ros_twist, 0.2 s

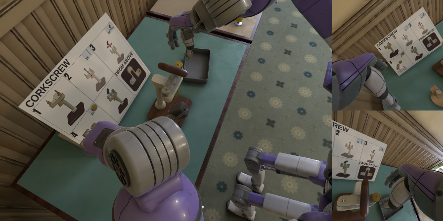R 550 -48 291, 0 0 -100, 89 -46 0, 40, tips 15 20 124, 23 74 125, 6 75 125, -10 40 66. L 530 276 297, 0 0 -100, -100 0 0, 96, tips 15 12 123, 21 -106 124, 4 -106 125, -13 -107 122. Camera 375 329 702, 25 -40 -88, -87 -48 -3

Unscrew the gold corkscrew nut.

right_twist: {linear: {x: 0.010, y: 0.015, z: -0.011}, angular: {x: -0.03, y: 0.03, z: -0.06}}
right_gripper: {position: 0.023}
right_thumb: {thumb_x: 0.006, thumb_y: 0.071, thumb_z: -0.015}
right_index: {index_x: 0.001, index_y: -0.032, index_z: -0.005}
right_middle: {middle_x: 0.000, middle_y: -0.031, middle_z: -0.011}
right_ring: {ring_x: 0.000, ring_y: 0.000, ring_z: -0.007}
left_twist: {linear: {x: 0.000, y: 0.000, z: 0.000}, angular: {x: 0.00, y: 0.00, z: 0.00}}
left_gripper: {position: 0.096}
left_thumb: {thumb_x: 0.000, thumb_y: 0.000, thumb_z: 0.000}
left_index: {index_x: 0.000, index_y: 0.000, index_z: 0.000}
left_middle: {middle_x: 0.000, middle_y: 0.000, middle_z: 0.000}
left_ring: {ring_x: 0.000, ring_y: 0.000, ring_z: 0.000}
